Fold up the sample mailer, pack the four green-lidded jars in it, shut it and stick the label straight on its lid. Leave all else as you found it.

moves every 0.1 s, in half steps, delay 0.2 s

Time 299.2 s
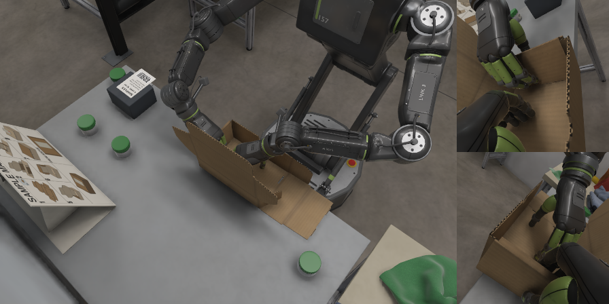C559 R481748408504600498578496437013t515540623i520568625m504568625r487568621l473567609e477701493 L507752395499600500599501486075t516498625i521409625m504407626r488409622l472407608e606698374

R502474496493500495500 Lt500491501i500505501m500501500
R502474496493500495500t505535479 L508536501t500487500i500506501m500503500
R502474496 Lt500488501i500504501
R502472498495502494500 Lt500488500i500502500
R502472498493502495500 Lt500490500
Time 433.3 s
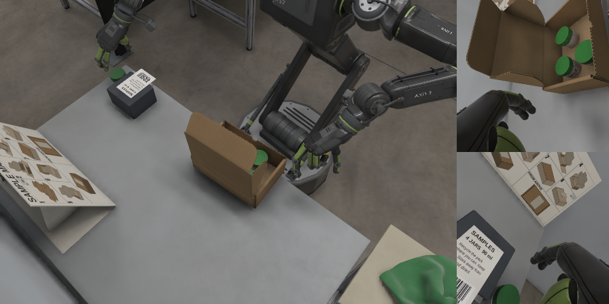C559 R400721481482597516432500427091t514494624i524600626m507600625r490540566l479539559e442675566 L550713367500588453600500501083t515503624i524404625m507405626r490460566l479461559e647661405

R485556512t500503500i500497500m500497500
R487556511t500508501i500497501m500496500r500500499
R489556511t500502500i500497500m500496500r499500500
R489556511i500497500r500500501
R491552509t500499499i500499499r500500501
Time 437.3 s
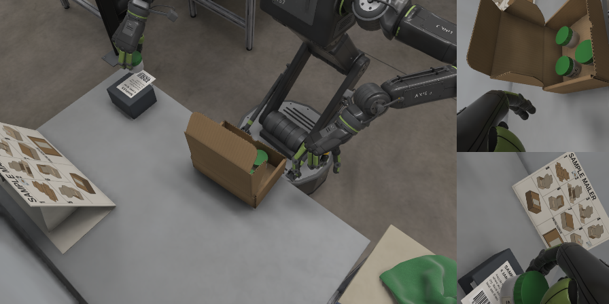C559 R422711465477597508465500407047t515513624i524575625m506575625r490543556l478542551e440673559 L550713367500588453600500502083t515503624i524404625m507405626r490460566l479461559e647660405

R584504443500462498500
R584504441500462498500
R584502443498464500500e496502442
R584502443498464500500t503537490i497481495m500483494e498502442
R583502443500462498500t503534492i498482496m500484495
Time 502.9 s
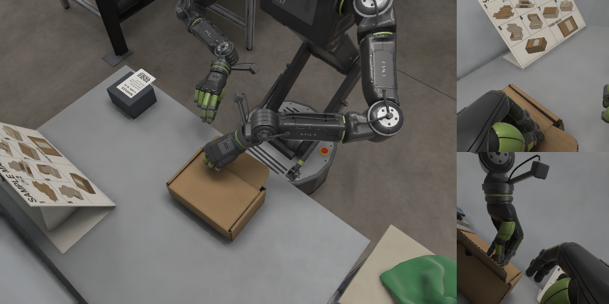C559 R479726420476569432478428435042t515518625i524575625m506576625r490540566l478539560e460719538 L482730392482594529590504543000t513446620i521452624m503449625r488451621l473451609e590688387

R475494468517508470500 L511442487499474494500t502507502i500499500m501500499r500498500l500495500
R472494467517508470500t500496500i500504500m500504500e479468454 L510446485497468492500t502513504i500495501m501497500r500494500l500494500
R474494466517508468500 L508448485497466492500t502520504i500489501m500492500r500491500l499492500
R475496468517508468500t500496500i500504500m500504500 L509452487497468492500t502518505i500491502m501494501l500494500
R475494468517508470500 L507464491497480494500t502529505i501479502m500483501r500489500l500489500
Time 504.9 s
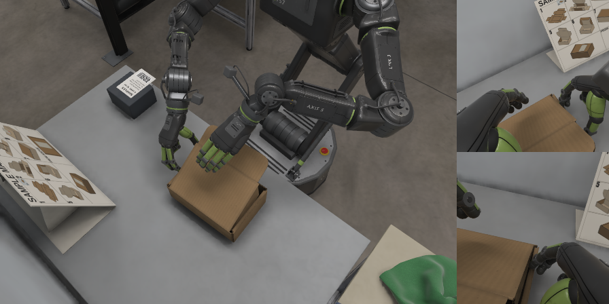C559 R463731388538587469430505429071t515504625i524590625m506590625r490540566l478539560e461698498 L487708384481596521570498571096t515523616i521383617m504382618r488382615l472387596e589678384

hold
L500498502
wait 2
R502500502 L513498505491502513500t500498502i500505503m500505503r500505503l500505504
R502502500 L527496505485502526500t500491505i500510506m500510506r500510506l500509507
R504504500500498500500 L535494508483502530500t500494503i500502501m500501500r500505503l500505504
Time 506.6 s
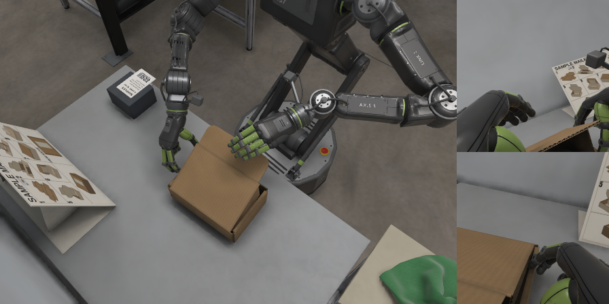C559 R462733387539586467432503427072t518502624i525588625m506590625r490540566l478539560e461699498 L505706385428569494556562555073t515499624i521411625m504411625r488410622l472402606e629684395

Rt494502500i497503500 L526504497486510524500t500491500i500505500m500505500r500505500l500507502
Rt493502500i496503500 L513510489488508519500t500489500i500512500m500512500r500512500l500514501
Rt492502500 L495526470487504513500t500490500i500505500m500505500r500505500l500512501
Rt491503500i496503500 L478532460487500511500t500492500i500505500m500505500r500505500l500508499
Ri496503500 L479526470491500509500t500498500i500503500m500503500r500503500l500502499
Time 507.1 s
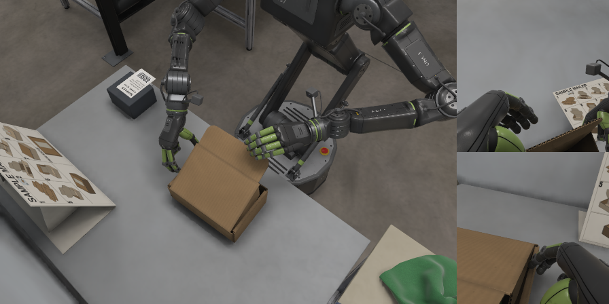C559 R463733388539586467432503427072t518503624i525589625m506590625r490540566l478539560e461699498 L511708381415552492545579541041t515482624i521426626m504426625r488425622l472420610e636700407

Rt491503500i496503500 L491514487i500502500m500501500l500506500
Rt490503500i496504500 Lt501491498i500507499m500503499
Lt500499500i500502500m500501500r500503500l500506500
Rt490503500 Lt501489498i500507499m500504499r500506500l500506500
Rt490503500i496504499 Lt500499501i500503501m500504501l500505500
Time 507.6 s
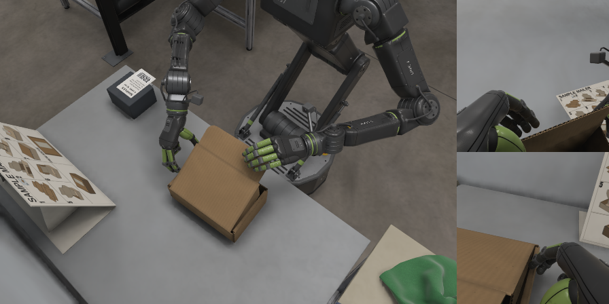C559 R463732387540586467432503427071t517503624i524589626m506590625r490540566l478539560e461699498 L508711377413548490542583538029t515474624i521431625m504429625r488428622l472427609e630715415

Rt489503500 Lt500498500i500503500m500504500
Lt499501501m500504500
R495538507506502501500 Lt501487497i500508498m500503499
Rt488504499 Lt500501500i500501500m500501500r500501500l500501500
Ri498503500 Lt500498501i500503501m500504501r500505500l500505500
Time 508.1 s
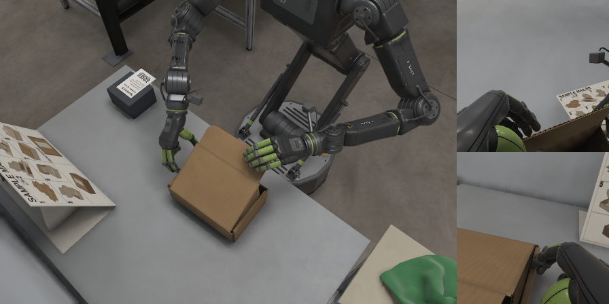C559 R463732387540586467432504427072t516503625i523590625m506590625r490540566l478539560e462699498 L508711377413548490542583538019t515470624i521436625m504434625r488434622l472432609e631715415

Rt494502500i500500501m500499500 Lt499501502i500501501r500505500
Rt498506500i501497501m500497500r500500498l501500498 Lm500505500r500504500l500504500
Ri500496501m500496500r500500497 Lt500494498i500505499m500503499
Rt497508500r500500497l501500497 Lt500499500i500501500m500502500
Rt496507500m500499500r500500497l501500497 Lt500498500i500502500m500502500r500503500l500503500
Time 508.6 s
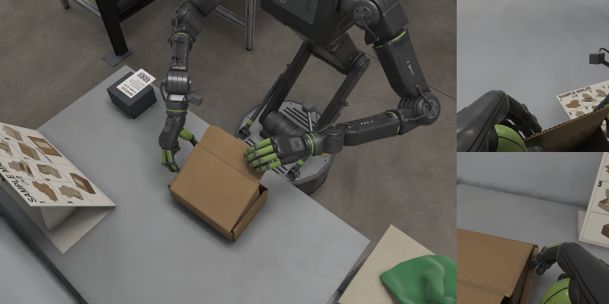C559 R462733388539586467431503428071t519502625i525589626m506587625r490540565l479539558e461699498 L508711377413548490542583538011t515466624i521441625m504439625r488439622l472437609e630715415

Rt496506500i498499500m500501500r500500497 Lt500498501i500504500m500505500r500505500l500505500
Rt496505500m500502500r500500497l500500498 Lt500496500i500505500m500505500r500505500l501505500
Rt496504500r500501498l500501499 Lt500495500i500505500m500505500r500505500l501506500
Ri498500500m500502500r500501500 Lt500495500i500505500m500505500r500505500l500505500
Rt495503500r500501501l500500501 Lt500497499i500502499m500501499r500506500l500506500
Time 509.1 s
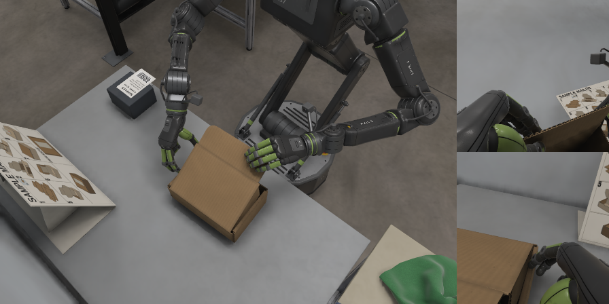C559 R462733388539586466431503427072t520502624i526589625m506588625r490540560l479539555e461699498 L508711377413548490542583538002t515462625i521445626m504445625r488445622l473443609e630715415

Rr499500502l500500502 Lt502482492i499510495m500504497
Lt504468482i498517491m500507495
R501534506r500500502l500500502 Lt506461477i498521489m500509495r501507497
Lt505463479
Ri498501500 Lt504463478r501507496
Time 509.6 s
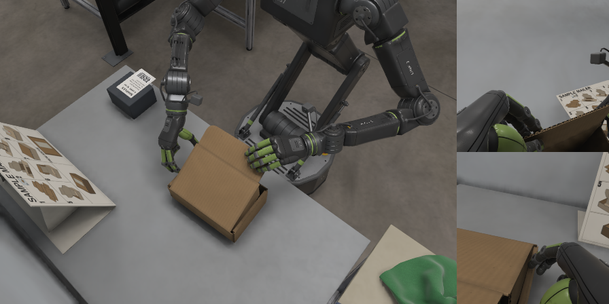C559 R462733388539586466431503428072t520501624i526589625m507589625r490541563l479540557e461699498 L508711377413548490541583538000t517460624i526448625m504448624r487449622l472449609e630715415

Rt495503500r500500501 Li496521489r501507496
Rm500501500 Li497522489
hold
hold
Rl500500501 Lt504465479i498523488
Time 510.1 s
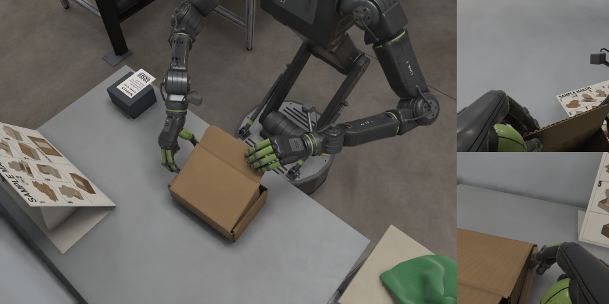C559 R462733388539586466431503427073t520501624i526589625m507589625r490541564l479540558e461699498 L508711377413548490542583538000t516458623i521446625m503448624r487449622l472449609e630715415

hold
L496494496500498500500
L487476487496498502500
L479462476492500505500
L475460470491500507500
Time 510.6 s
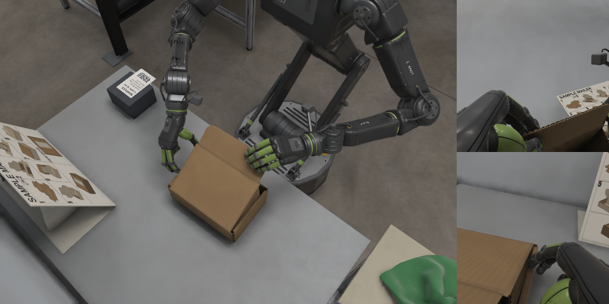C559 R462733388539586467431503427073t520502624i526589625m507590625r490541564l478540559e461699498 L507709376412547489540584537000t516458623i521446625m503448624r487450621l472449609e629714413

L470464467491498507500t503466480i498525487
L468470461491500507500e447524493
L466476459492500505500e436534503
L463488456492498505500t502468482i499528486e425540512
L459496454491498507500e415540517
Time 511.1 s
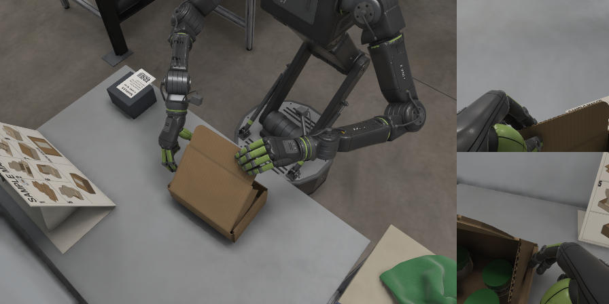C559 R462733388539586466431503428072t520503624i526590625m507590625r490541564l478540559e461700498 L500698367409540486535589529000t517457622i520444626m503448624r487452620l472449609e617719411

Rr500500501 L457504452491500507500e407536518
Rt498500500r500500502l501499501 L455510454491500507500
Ri496497501 L453518457489498507500t502469482m502509495r502507496l500501500
Ri495496501 L453528459487498507500t502470483i499528485m502510495r502509496l501503499
Ri495495501 L453534457487498509500
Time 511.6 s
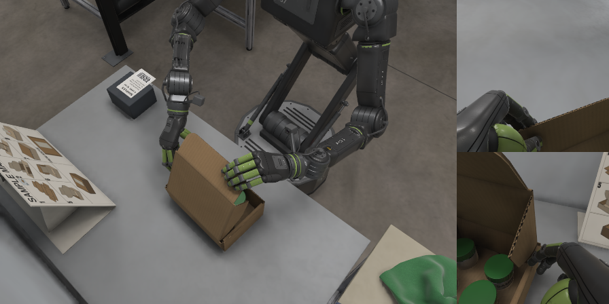C559 R463733388538586465431501428072t515504624i528593625m507590625r490541566l479539560e462700499 L491695354406530482527594520000t516456622i520445626m503446625r487448622l472448610e593727414

Ri494494501 L464532468491498507500t502468482i499525487m500510496r502511495
Ri494494501 L496518500498498500500t502466481i499523488m500509496r503512494l502502499
Ri493494501 L526506534507498493500
Ri493494501 L537500548511498493500t503465480i499521489
Ri492494501 L536500555509500493500
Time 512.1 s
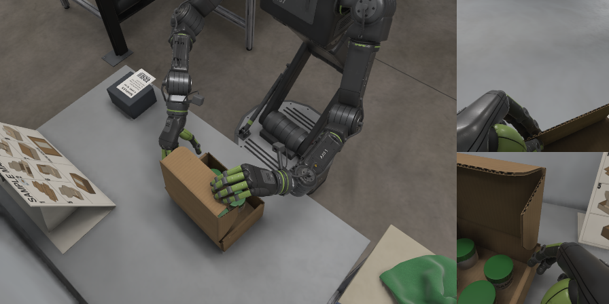C559 R462733387538586465431500427071t515504624i527591625m507590625r490541566l479539560e461700499 L488698351405525480523596513000t514459623i520448625m504447625r487447623l472448610e585728417

L532508555509500493500e571512521
Ri493493501 L532516553509500493500
L534520553509500493500
Ri494493500 L529520547508500495500t501476489i499515493m500505498r501507497l500501499
L517512528506500497500t500494498i500504498m500501499r500501499l500501500
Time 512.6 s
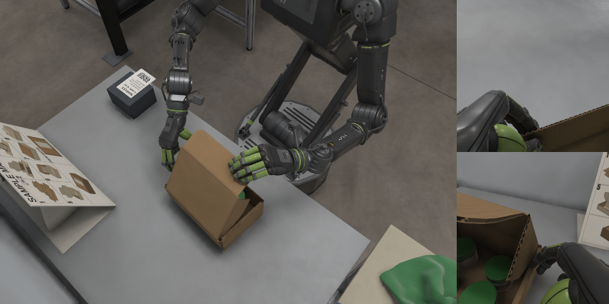C559 R462733387537586464431500427071t515504624i524590626m507590625r490541566l479539560e461700499 L499700366407532482529594521000t515459623i521447625m504447625r487449622l473448609e605730422

L507504511t500502500i500499500m500498500r500497500l500498500
L503502506502500498500t500504500i500498500m500496500r500495500l500497500
L507500511504500498500t500501500i500501500m500499500r500498500l500499500
L519496524506500495500t500501500i500499500m500498500r500497500l500497500
L528494539506500495500t500508500i500491499m500492500r501492499l500487500
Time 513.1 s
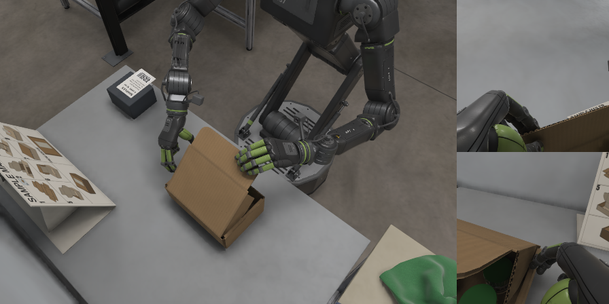C559 R462733387537586464431500427071t515504624i523590625m507590625r490541566l479539560e461700499 L502702370408535483530592524003t515462624i521444626m504444625r487445622l473446609e613729423

L533492545506500495500t500520500i500478499m500480500r500479500l499476500
L528492539506500495500t500520501i500479500m500482501r501481500l500477500
L514496523504500496500m500486500r500488500l500485500
Ri495493501 Lt500506500m500494500r500493500
Lr500496500
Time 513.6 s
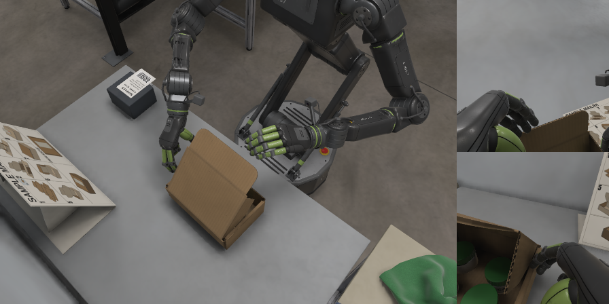C559 R463733387537586465432500427072t515504624i523591625m507590625r490541566l479539560e462700499 L510701380409539484534590529043t515482624i521423625m504425625r488425622l472421610e630720420

hold
L496500500
L496498500t500502500i500498500m500498500r500498500l500499500
R497530510i495492500 L485488506502502496500t500503500m500497500r500497500l500498500
R497524510 L480484502507500489500i500498500
R497518508 L484484498509498487500
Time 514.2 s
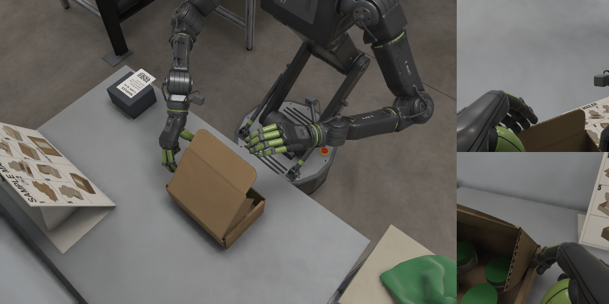C559 R462733387537586465432500427071t515504624i524591626m507590625r490541566l479539560e461700499 L510700380409540485534589529049t514485624i521421625m504421625r488421622l472418610e631715416

R497510508 L487486495508496485500t501504500i500497500m500497500r500497500l500497500
R497504510i496492500 L486482497510494481500
R499496510 L483478496512494479500
R504486504t500499500i498498500m500501500 L482478498514494478500t500504500i500496500m500496500r500497500l500497500
R510486497502504500500i502504500 L480476500514494476500m500497500e475454472
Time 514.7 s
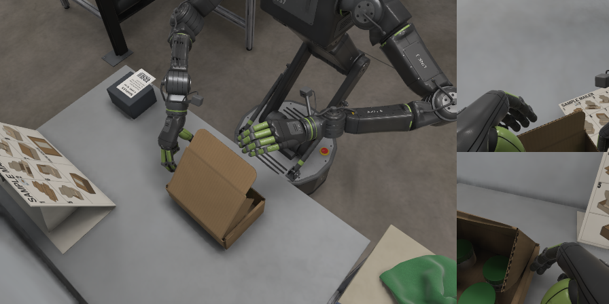C559 R461733388538587468431504428068t515504624i520585625m507590625r490541566l479539560e461699498 L505697379417554487546580538057t515489624i521417625m504417625r488416622l472414610e632685397

R512492495500510500500t500498500i504507500m500502500 L478474500515494474500t500504500i500496500m500496500r500496500l500497499e469466475
R514496495500512500500i505507500 L472476501517496474500i500497500m500497500l500498499e455464473
R512498495500510500500 L466478500517496472500t500504500i500496500m500496500r500496500l500497499e447468471
R508500497500506500500 L462478498517496470500l500495498
R502504500e502496496 L462480498519498470500t500504500i500496500m500496500r500496500l499494498
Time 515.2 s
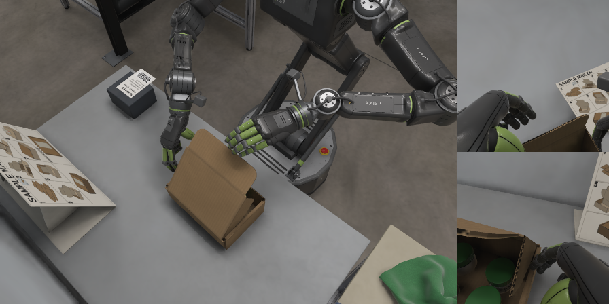C559 R464731386536587466426505433074t515502624i523590626m507591625r490541566l479539560e463699496 L499692378433574493561561551067t515494624i521412625m504412625r488412622l473413610e621675389

R500506502 L464482498519496472500t500503500
R500510504500500500500 L464484498519496472500t500504500i500497500m500497500r500496500l499495498
R500514504 L463488496519496472500i500498500m500498500
R499518506m499501501 L465492496519498472500
R499524508m498501501 L467498493519498472500
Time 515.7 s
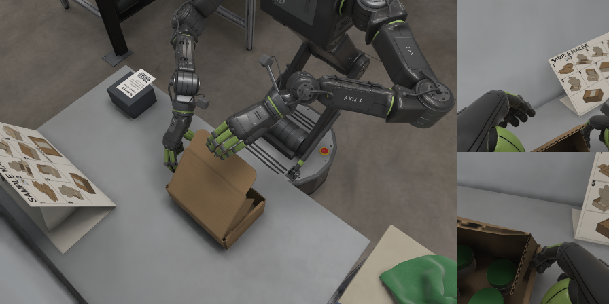C559 R465732386535587464425503434074t515502624i524591626m507591625r490541566l479539560e463699496 L490689377457590505573531561077t515499624i521407625m504407625r488407622l472407608e602668383

R497528508 L471506493519498472500
R497532508m497502502 L473510493519500472500
R501534508m500500501 L475512491517500474500
R501534508t496501501i498501500m501500500 L483506494510500485500
Rt494501501m501499499 L494502499
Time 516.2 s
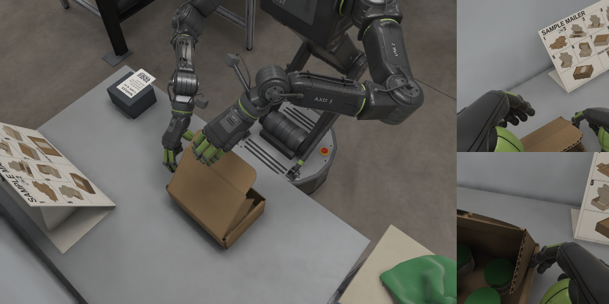C559 R464733386535586463425503434076t519501624i526591625m505592626r490541566l479539560e462700497 L483690375482596523576499565079t515500624i521406625m504406625r488406622l473407608e583663383

Rt493502501i496501500
Rt492502500 L500500500500498500500
R503534506t491501500i496501500 L500500500
Rt491501499i496501500
Rt490501499i496501500
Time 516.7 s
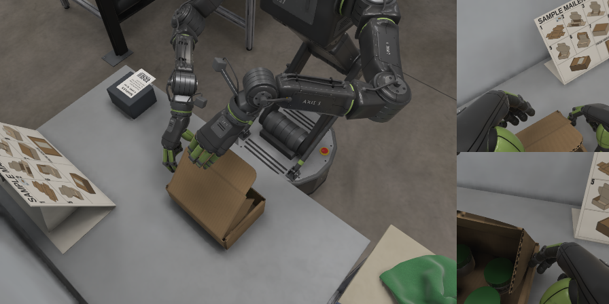C559 R464733386536586464426503433074t519502625i525591625m506591625r490541566l479539560e462700497 L481691375487596526576493565079t515500624i521406625m504406625r488406622l473407608e581663384

Ri496501500
Rt490502499i496501500
Rt490502500i496501500 L498500498
Rt489502500
hold
Rt489502499
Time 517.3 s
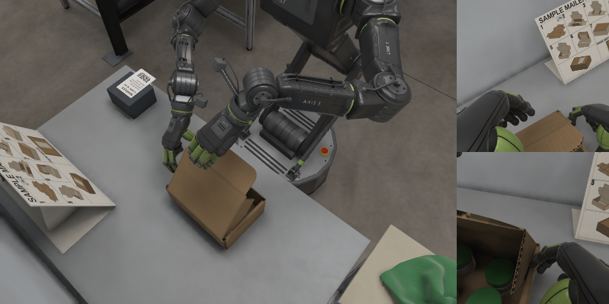C559 R464733386536586463425503433075t517502624i524592625m506591625r490541566l479539560e462700497 L481691375487596526576493565079t515500624i521406625m504406625r488406622l473407608e581663384

Rt489502499
Rt488502499 L496502498e498496500
L491508493e492498501
L489512489e490504501
L491514491e496506500
Rt488502499 L493510493498500502500e500504500
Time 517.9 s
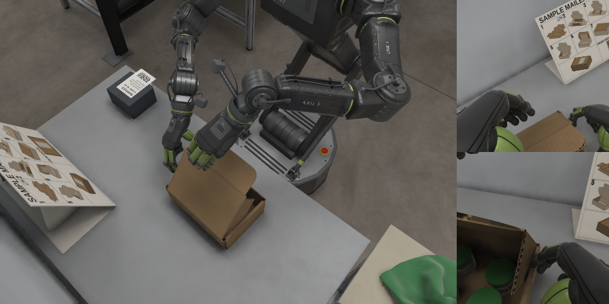C559 R464732386536586463425503434075t516502624i523592625m506591625r490541566l479539560e463699497 L480693373487596526576493565079t515500624i521406625m504406625r488406622l473407608e580663384

L493510495496500502500
Ri498500500 L493510493496500502500
Rt487502499i498500500 L491512493t499497501
L489514491496500502500t499495501
L489516489496500502500t498493501
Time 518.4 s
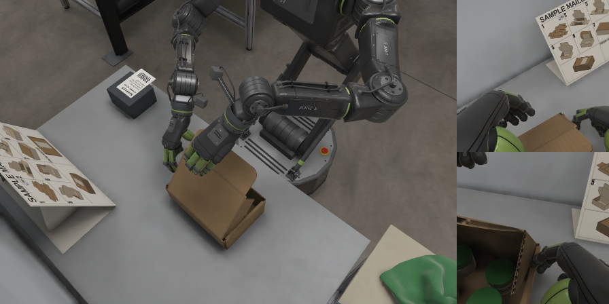C559 R464732386536586463425503434074t516502624i523592625m506591625r490541566l479539560e463699497 L479695372485596524576495565083t516505624i521406625m504406625r488406622l473407608e579664384

L491512491496500502500t498491501
L494508497498500502500t498491501
Ri499499500 Lt498492501
Lt498493501
Rt487502498 L498500498t499494501
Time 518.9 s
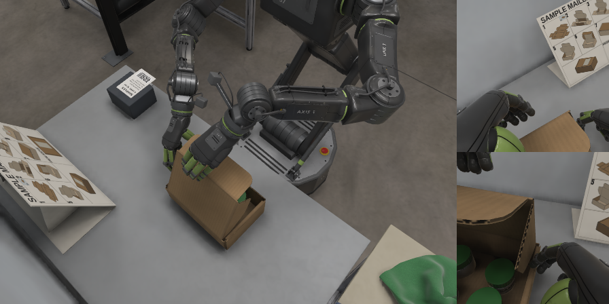C559 R464732386536586463425504434075t516502625i523592625m506591625r490541566l479539560e463699497 L477698370484596523576498565080t515501624i521406625m504406625r488406622l473407608e579665384

Rt486502498
hold
Ri499499501
Rt486503499 L500510502496500504500t499497500
L505526506489500509500
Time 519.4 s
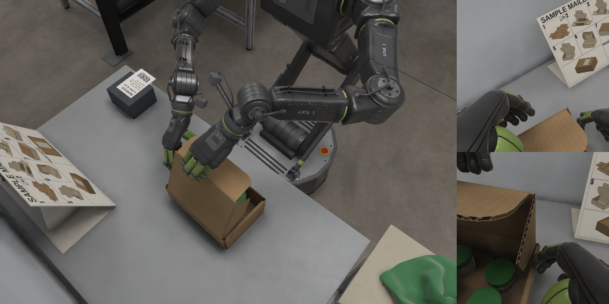C559 R464732386536586463425503434075t516502624i523592625m506591625r490541566l479539560e463700497 L477698370484596523576498565077t515498625i521406625m504406625r488406622l473407608e579665384

L509540509483500514500t499498500
Rt486503499 L511544511484500516500
Rt486503499 L511546511484500516500t499498500
L509546509486500516500
Ri497499500 L507546507487500513500t499498500
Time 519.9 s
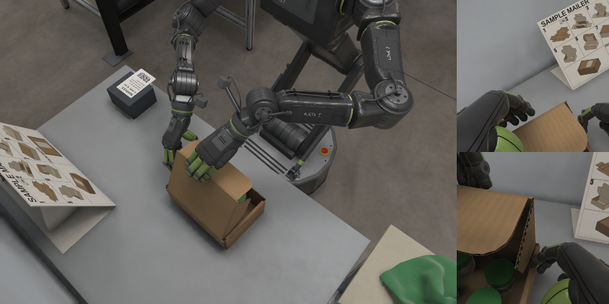C559 R464733386536586463425503434074t511502624i525592626m506591625r490541566l479539560e463700497 L479706372473596511575514564077t515499625i521406625m504406625r488406622l473407608e588672383

Rt494503500 L505546506489500509500t499498500
Rt495503500 L502546504493500507500t499498500e512520503
Rt496503500i496499500 L502546502
Rt497503500 L500536500
Rt498503500 L500520498
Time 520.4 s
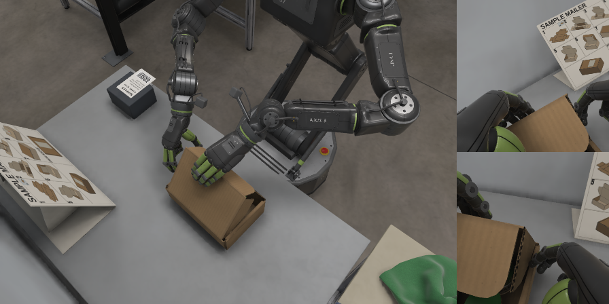C559 R464733386536586464425503433075t509502624i525592626m506591625r490541566l479539560e462700497 L480718374464593502573527562079t515500624i521406625m504406625r488406622l472406608e593679384

Rt499502500 L498506500
Rt500503500 Lt498497500
Rt501503500i495499499
Rt502503501 L498502498502500498500
Rt502503501i495498500 L496504496507500493500
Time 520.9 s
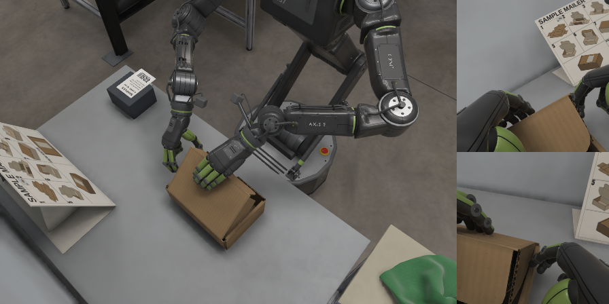C559 R464733387536586464426503433075t510502624i525592625m506591625r490541566l479539560e462700497 L481722374464593502573527562080t515501624i521406625m504406625r488405622l472406608e593680385

Rt503503501 L493506495511500489500
Rt503503501 L493510495513500487500
R502534504t504503501i495497501 L493512495515500486500t499495501m500501501
Rt504503501 L493514495515500486500
Rt505503500 L496514496511500489500r500501499
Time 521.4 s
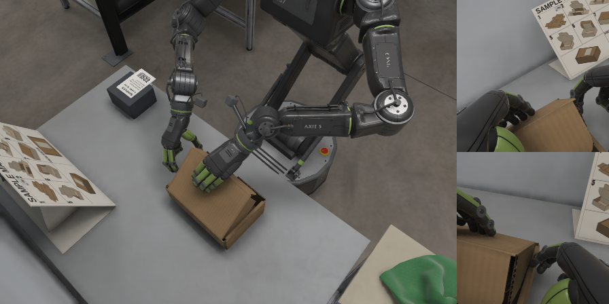C559 R464733387536586464426503433075t512502624i524592625m506591625r490541566l479539560e462700497 L480723373473596512575514565081t514502624i521406625m504405625r488405622l472406608e589678384

Ri494498500 L498514498507500493500m499502500
Rt504503501i497498500m500499500 L500516500506500495500t500494501
Rt503508501i499496500m500496500r500500498l500501498 L502518500t501494501m499503500
Rt502507501m500497500r500500497l500500497 L502518502
Rt500506500i500497500 L504518504498500500500t502493501r500500501
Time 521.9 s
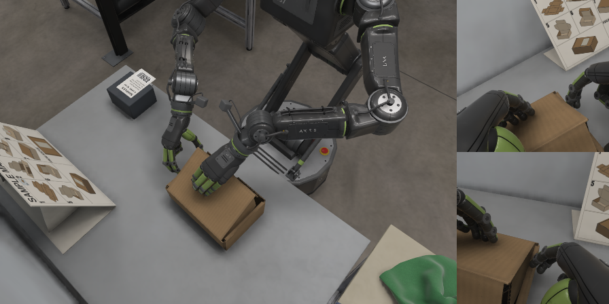C559 R463733387535586463426502433075t516502625i524592625m506590625r490541566l479539559e462700498 L480726373478596517576505565081t514502624i521406625m504405625r488406621l472406608e586678384

Rt499505500m500501500r500500497l500500497 L504514504498500502500m500503501
Rt499504500 L502512502t501495501m500503501r500502501l500501500
Rt499503500i498498501m500502500l500501499 Lt501494501i500503500r500506500l500503501
L500508502t501492501i500504500
Rr500500501l500500501 Lm500503500
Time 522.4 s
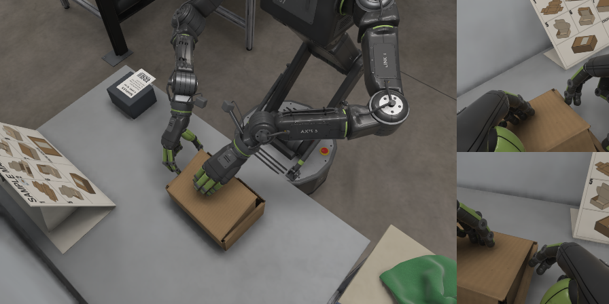C559 R463733387535586463425502434075t516501624i526592625m506589625r490540562l479539555e462700498 L480728374476596515576508565081t515502625i521407625m504405625r488406622l473410609e588679384

Rt499503500r500500502l500500502
Ri498499500 L504506502508500495500
L511504507517502490500m500504500
Rm500501500r500500501 L515502510525504485500i500501500l499498500e496486498
Rt499503500l501500501 L515500508526502483500i500500501r499499500l499493498e490484499
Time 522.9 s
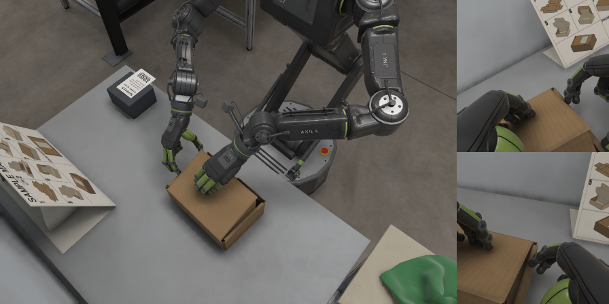C559 R463733387535586463425502434075t516501624i526592625m506590625r490540563l478540557e462700498 L481728375480596520576503564074t515496625i521410625m504405625r488406621l473412609e587678384

L513494505524500483500t499506499i500496500m500499500e484488500
R500500500500500500500 L500500498500500500500r499498501
hold
L500500500r500501501
Rt499501501 Lt500501500
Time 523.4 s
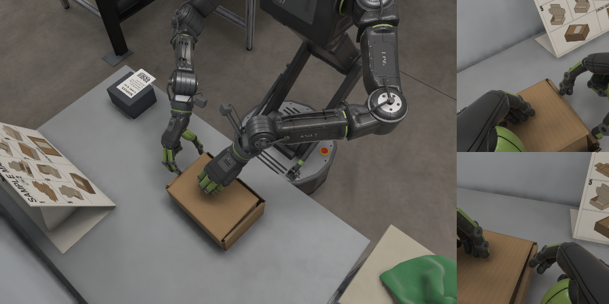C559 R463733387535586462425502434074t516502624i524591625m506591625r490540564l479540558e462701498 L483728375486594529577492563078t515499625i521406625m504407625r488405622l473407608e586677384

hold
Rr500500501 Lt500501500i500499500m500498500r499500500l500497499
R502502504502500500500 L505500508506500495500t500503500i500497500m500497500r499498500l500496498
R504502504 L513504511515500488500t501500500i500499500m500500501r499500500l500499499
R505502506504500500500 L518508514521500486500t500496500i500503500m500502500r500503500
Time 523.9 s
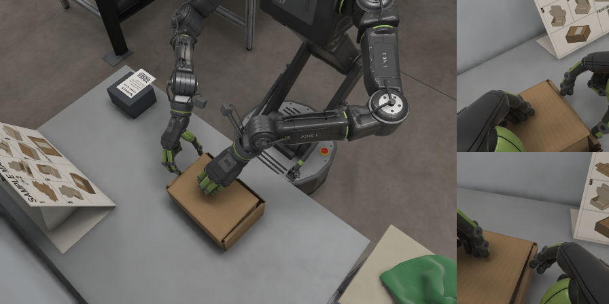C559 R463733387535586463425503434073t516503625i524591625m506591625r490540565l479540558e462700498 L484728376487594531577490563082t515502625i521405625m504405625r487402622l473404607e587676384

R505504506 L520508516522500484500t500490501i500506501m500504500
R504494504504500500500 L516514514517500488500t500484501i500509501m500505500
R504480504t500499499i499497500m500499500r500500501l500499501 L509524509t500503500i500499500m500499500r500503500
R497468512t500503499i500495500m500496500 L507524507502500498500i500496499m500498500r500503501
R483464530t501500500i500498500m500499500
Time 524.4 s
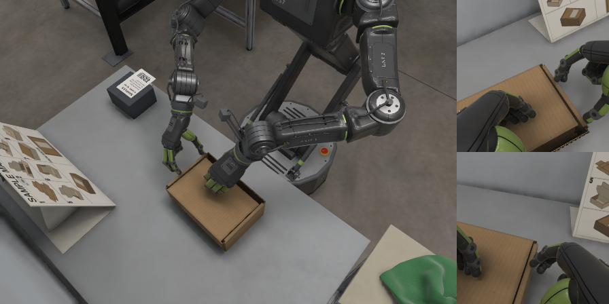C559 R464732387536587465425505434073t515503625i524591625m506591625r491540565l479539559e462699497 L488730379495590544575475561065t515491626i521412626m504409626r489405621l473405606e585677384

R474464541t500513500i500492500m500492499r499500499l500500499
R474464543t500506500i500495500m500495500r499500500l500500501 Lr497503502
R483474530t500515499i500492500m500493499r500500499l500500499
R493488513t502527495i499485499m500486498r500500497l500501498 Lr497503502
Rt500497500i500501500m500500501r500500501l500500501 Lr496503502
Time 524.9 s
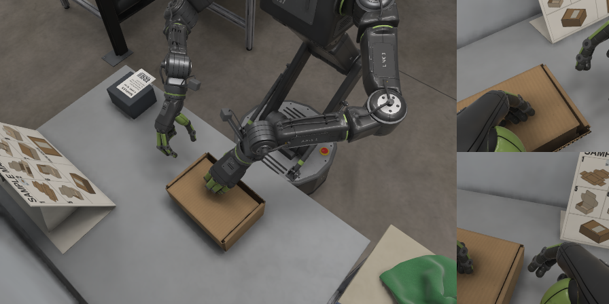C559 R459723396535587465425504434055t515513624i524583625m506583625r490540565l479539559e456697504 L488730379495591542575476561079t515500625i521406625m504406625r490405621l473405606e586677384

R500498502l500500501
Rr500500502 Lr495503502
Rm500503500
hold
L507514507r496503502
